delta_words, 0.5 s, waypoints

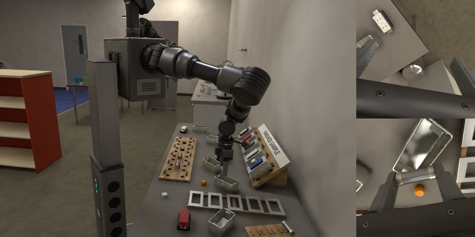R 219 532 975, 0 100 0, 2 0 -100, 53. L -44 301 1779, 0 100 0, -54 0 84, 110. Base. Camera 619, 1 29 96, 100 -2 0

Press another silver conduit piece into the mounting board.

R left 91 up 7 away 179 cw 4 close 11 L right 0 tipaway 0 B500500500
